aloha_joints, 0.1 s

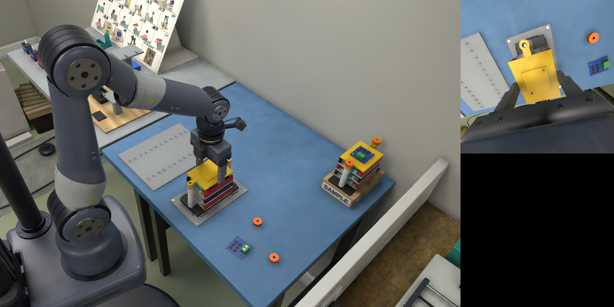R joints -5 17 104 0 59 -9, 406 32 105, 0 0 -100, 24 -97 0, 79. Torso joints 520. Base. Camera 72 -612 878, 38 61 -70, 87 -49 4
[-0.089, 0.289, 1.820, 0.005, 1.035, -0.159, 0.72, 0.520, 0.000, 0.000, 0.000]

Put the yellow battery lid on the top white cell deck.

[-0.087, 0.302, 1.835, 0.006, 1.007, -0.160, 0.63, 0.520, 0.000, 0.000, 0.000]
